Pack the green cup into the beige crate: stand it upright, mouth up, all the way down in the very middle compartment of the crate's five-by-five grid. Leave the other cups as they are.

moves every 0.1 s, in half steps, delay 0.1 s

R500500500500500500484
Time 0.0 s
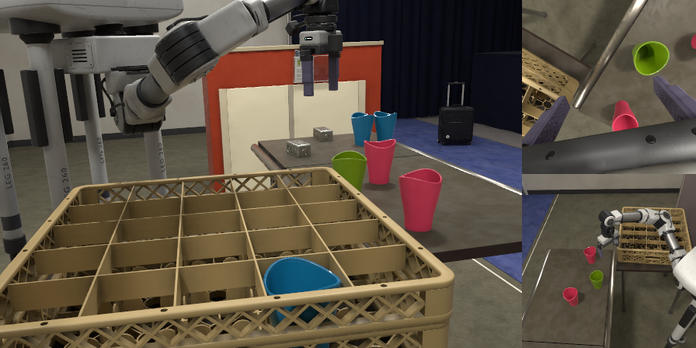C515 R530525519500600500556500583110e465500467

R505506505
R514512514500498500468
R521526522500490500500
R526542529500480500460e520500513
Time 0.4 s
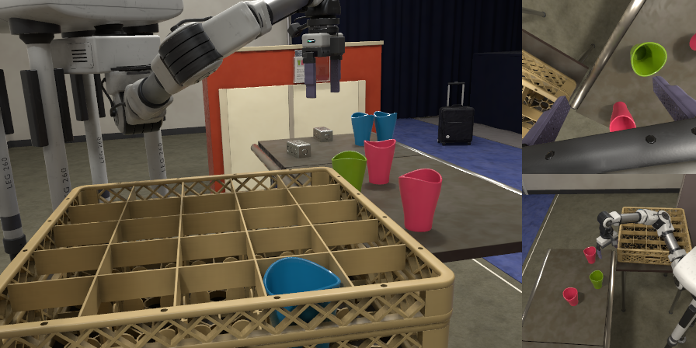C515 R532527522500600500554500584102e466500467

R528550529500472500468e516496513
R524546526500468500467
R520544526500466500500
R521542522500468498480
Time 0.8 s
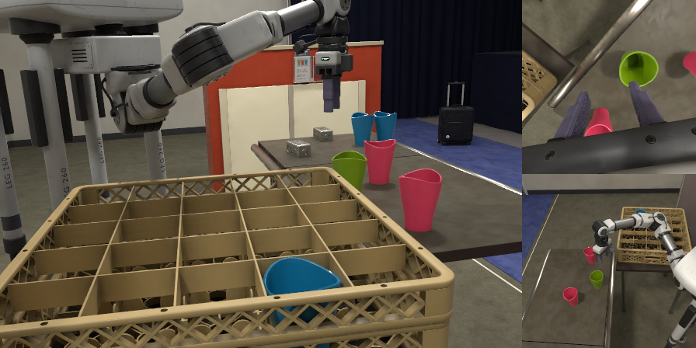C515 R537537527499600500535500594047e471502470

R521542522500468498500
R520544524500466500483
R524552526500468500500
R530556529500474500500
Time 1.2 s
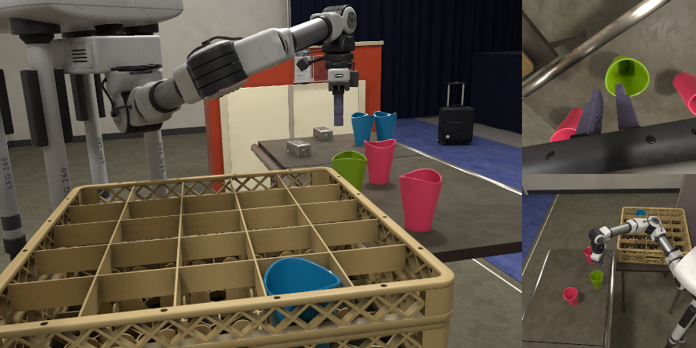C515 R542547533500600500511500599016e477508472

R530546529500482500500
R524530526
R515516517
hold
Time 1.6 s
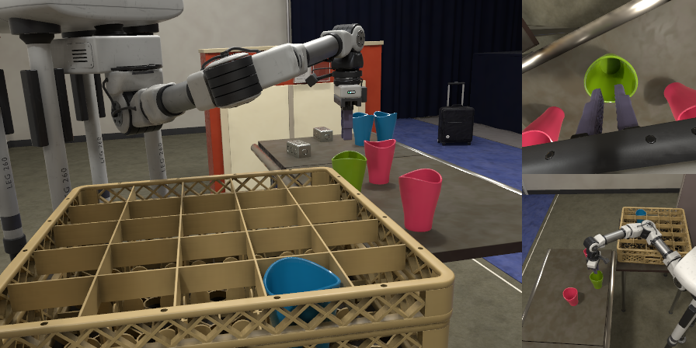C515 R548556538499600500500500600016e484513476

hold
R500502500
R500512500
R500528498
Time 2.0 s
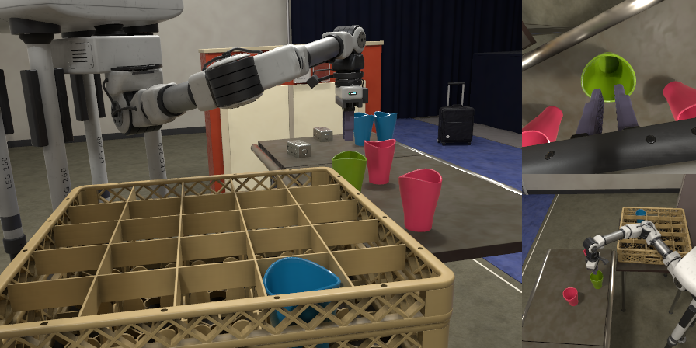C515 R548557539500600500500500600016e484514477

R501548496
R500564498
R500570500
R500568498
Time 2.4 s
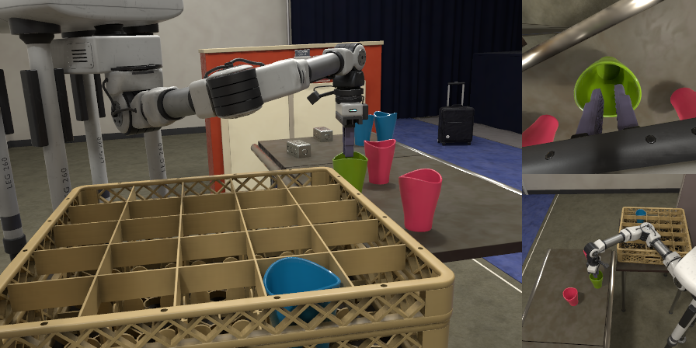C515 R548568538500600500500500600016e484518476

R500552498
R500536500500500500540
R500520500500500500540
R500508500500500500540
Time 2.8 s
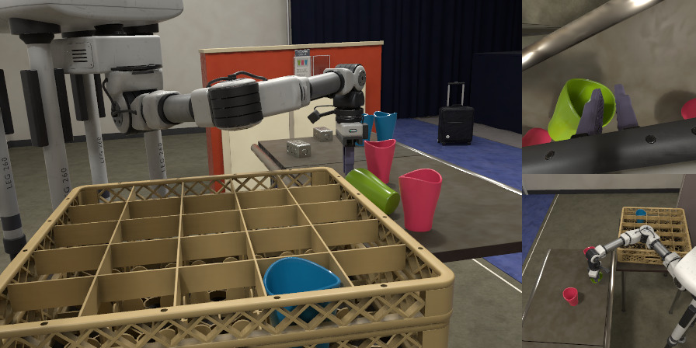C515 R548578538500600500500500600017e484524475

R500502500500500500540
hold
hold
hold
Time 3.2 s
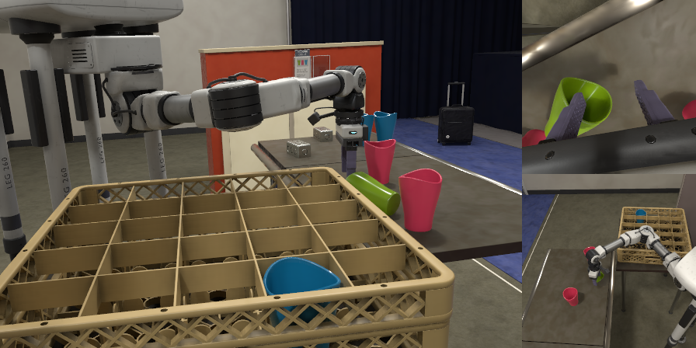C515 R548579538500600500500500600064e484525475

hold
hold
R495486503500502498500
R493472507501504496500
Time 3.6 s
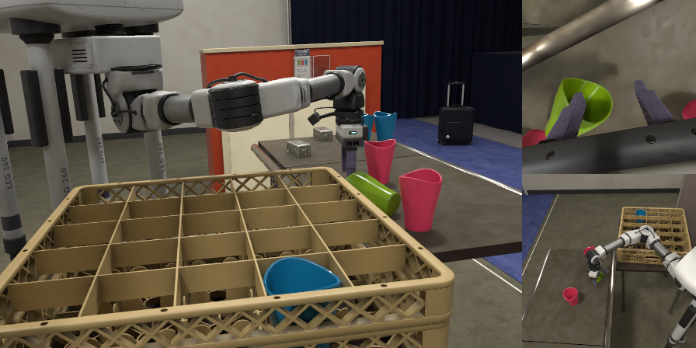C515 R548579538500600500500500600064e484525475

R493470505497510491500
R497476504492518485512
R500480502489524480500
R500484500489526478524
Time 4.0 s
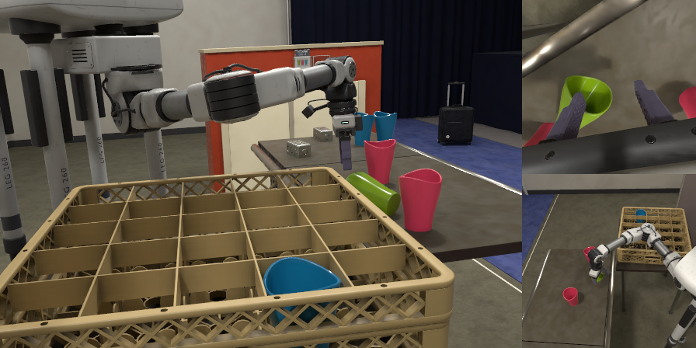C515 R547573539508600496511503599066e483520474

R498486498489526478500
R498488498491526478513
R501486496491526478500
R501486496489526478510
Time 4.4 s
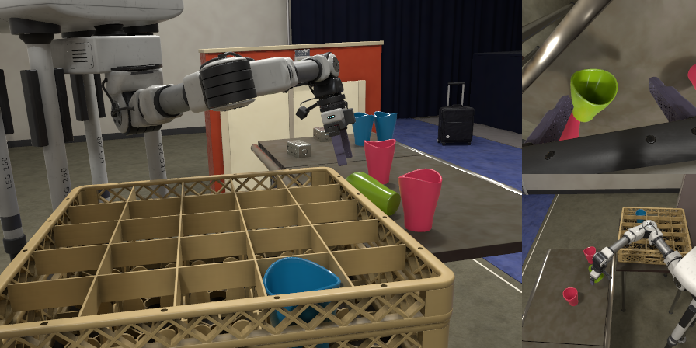C515 R547570539523596485531507595100e481515474

R499488496489526478500
R499488496489526478500
R497488491489526478500
R498490489489526478500
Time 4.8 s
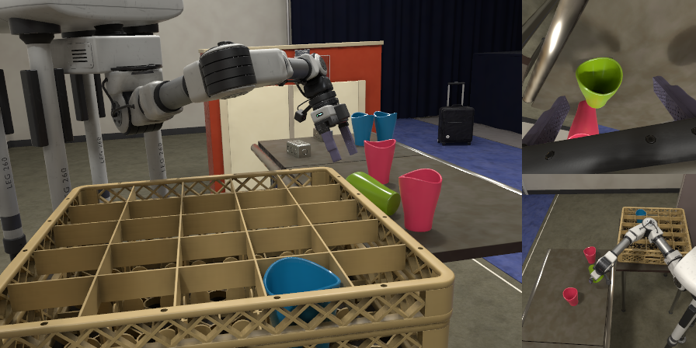C515 R547567538534590472551508586110e482509476

R498496488489526478500
R500504486489526478500
R504508487491524480500
R504510487491522482500
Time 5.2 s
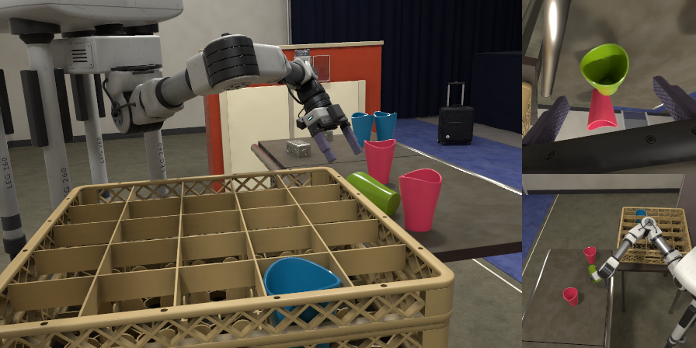C515 R547566535541580457568504574110e483505479

R504512488492516487500
R503512492495510491500
R503508494499506496500
R500502498500502498500
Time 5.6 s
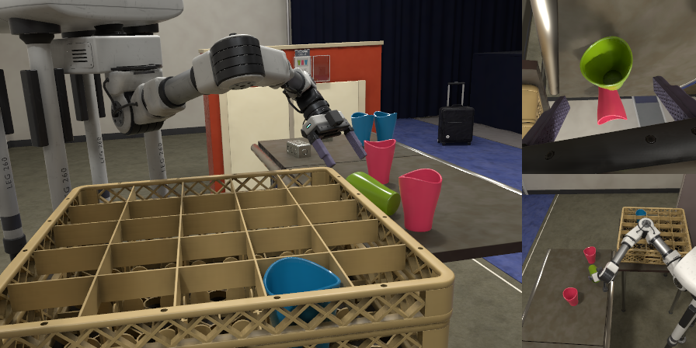C515 R548569533543575449575501566110e486505482

R500500500
hold
R502502498
R505516495e503516496
R512532490
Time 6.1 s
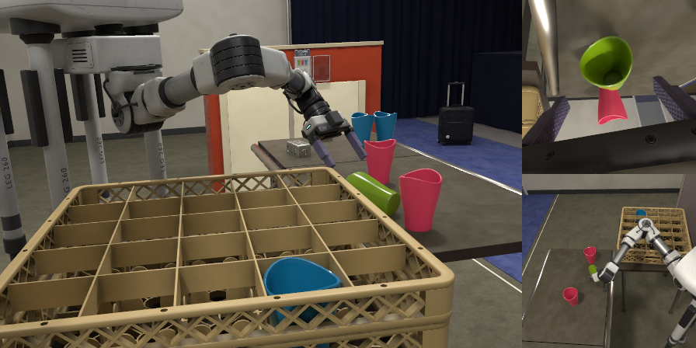C515 R548569532544574449576500565110e486506482

R522552479
R529564470
R530562466
R526550468
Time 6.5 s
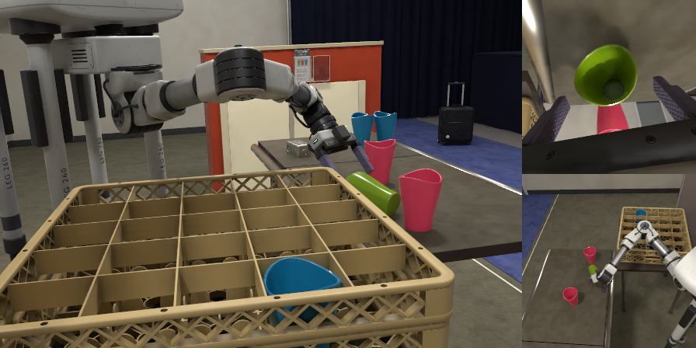C515 R552579528543574449576500565110e487512480

R520536475
R513526482
R508514491
hold
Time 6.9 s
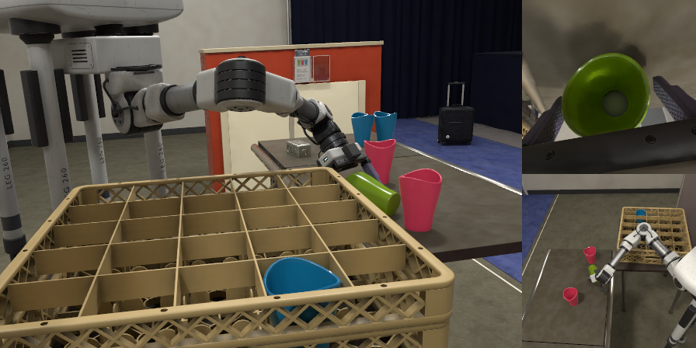C515 R557588522543574449576500565110e487516479

hold
R500500502500500500460
R500500500500500500460
R500500500500500500460
R500498500500500500460
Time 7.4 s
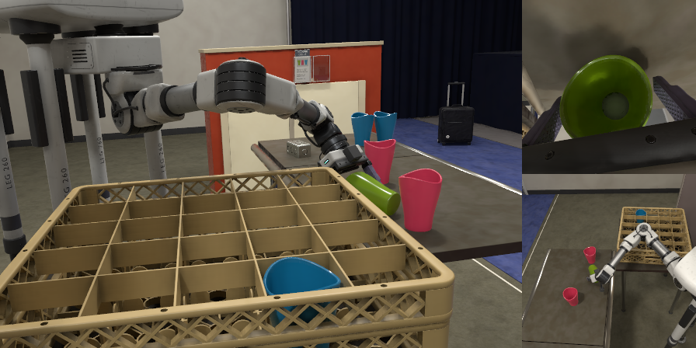C515 R557589522543574449576500565106e487516479

R500500500500500500460
R500500500500500500490
R500500500500500500490
R500500500500500500490
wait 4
R500488502502500502500
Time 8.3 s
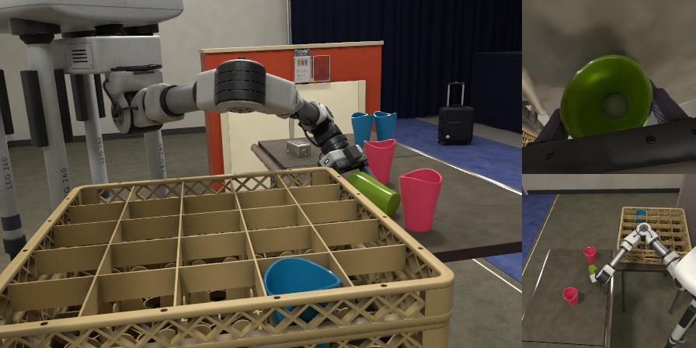C515 R557589522544574449576500565083e487516479

R501476504505498505500
R501466504511498508500
R503462507516498513500
R502464511519496519500
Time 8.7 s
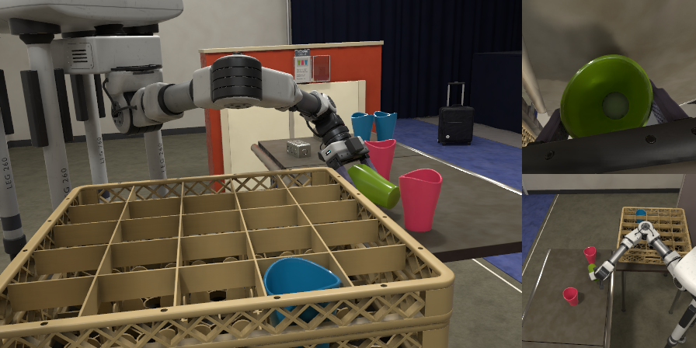C515 R557583523540579454575500566083e485514478

R502468512523496522500e488504486
R502474514526496525500
R502478514526494525500
R502482514526494525500
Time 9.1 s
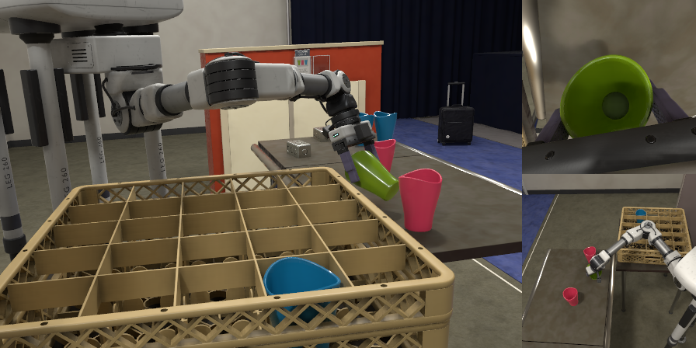C515 R558577526527592471573501569083e483514475

R502482514526496525500
R502486514524496524500
R500488514524494524500
R500488514524494524500
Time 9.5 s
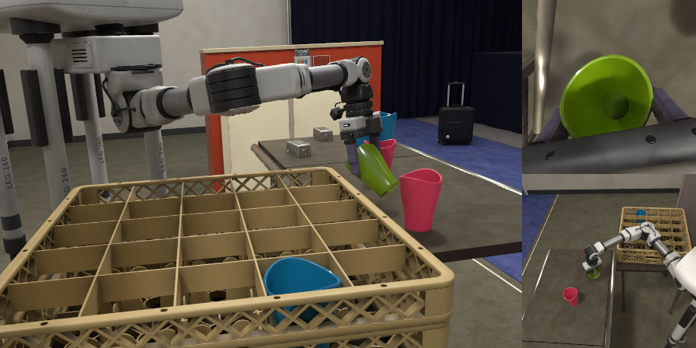C515 R558573529510599490570500572083e484517475

R500488514524496526500
R500492514524496526500
R500492512524494526500
R500494512524494526500
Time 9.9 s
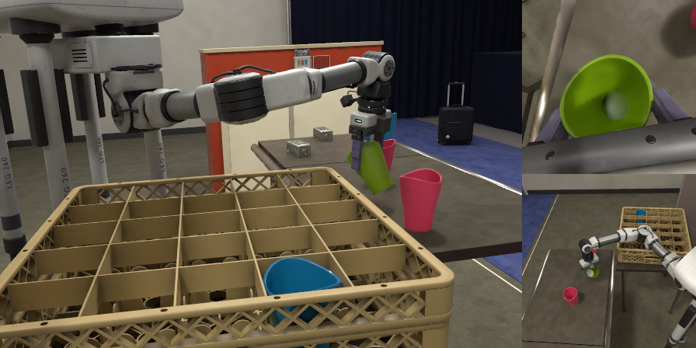C515 R558571532490599509567500574083e487522478

R500496514522496526500
R498498514522496528500e524514528
R498500512522494528500e521500530
R500502512522494526500e523498532
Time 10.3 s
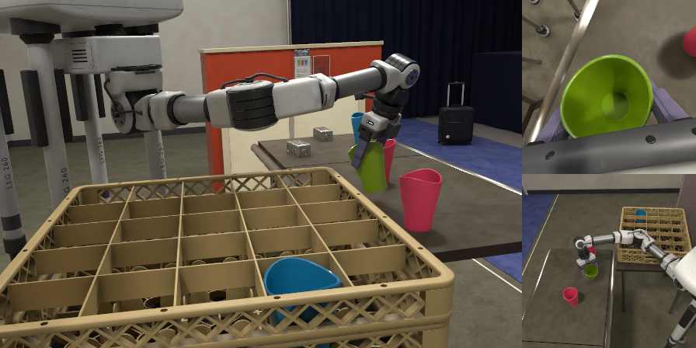C515 R557570535469592526564500577083e492526483

R502502512518496523500e525502535
R501504508515498519500e520506528
R499506506512498516500e518504525
R499504504508498512500
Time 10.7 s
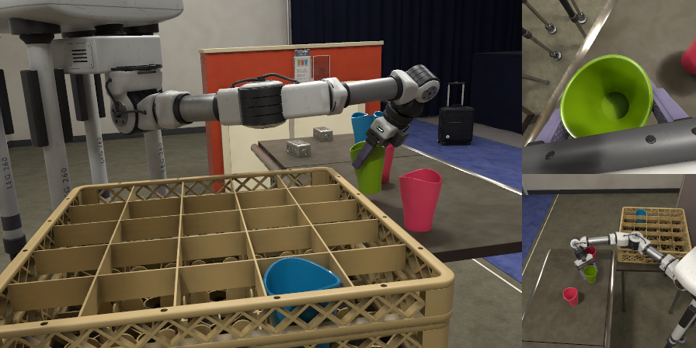C515 R558571537455581536562499578083e497526490

R501502504505498507500e506500513
hold
hold
hold
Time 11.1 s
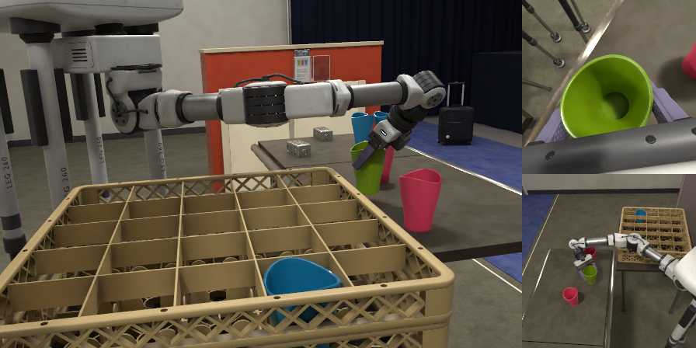C515 R558571538450578539561500579083e499527493

R500512500
R500524500
R500526500
R500522500
R500514500
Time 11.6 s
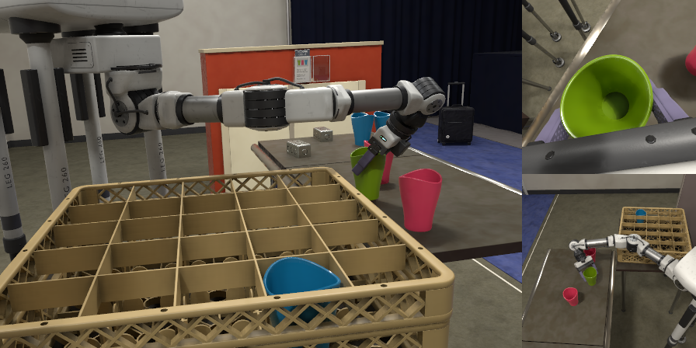C515 R558575538450578538561500579083e499529493

R500508500500500500525
hold
hold
hold
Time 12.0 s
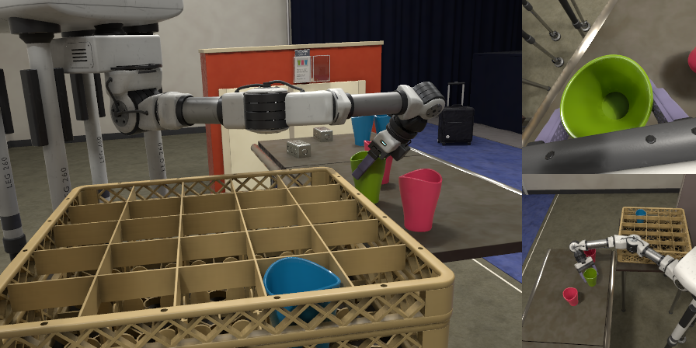C515 R558577538450578538561500579083e499530493

hold
hold
R500498500500500498500
R500488500499496494500
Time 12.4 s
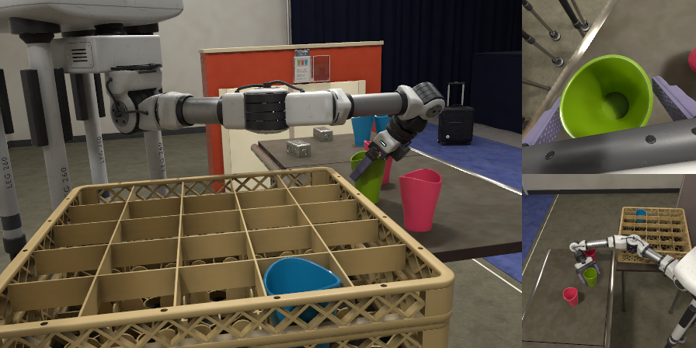C515 R558578538450578538561500579108e499530493

R500474498498490489500
R501458496494484485500
R501448496491480480500e489450494
R501446496490478476500e485444491
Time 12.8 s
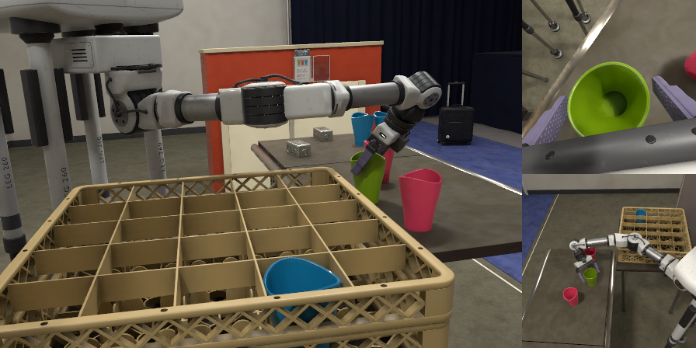C515 R558572537454582533555497583108e498526492

R503450496490476474462
R504458499492476474500
R502466498492476474460
R502476498492476474500
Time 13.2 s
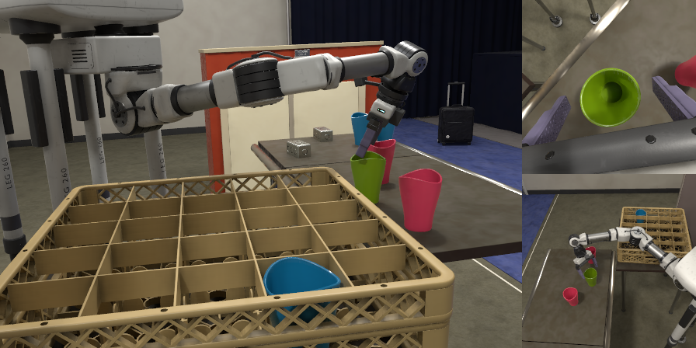C515 R558562537466592520539495592108e495515490

R504484499490476476460
R505488497490476474460
R504492499492476474460
R504496499492476476461
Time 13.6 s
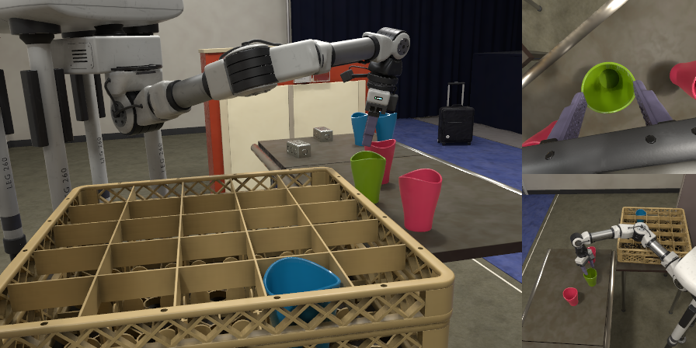C515 R559558536482598508520496598055e491509487

R504500499491478478500
R502500498495484483500
R502498498496490487500
R502500500499494494500
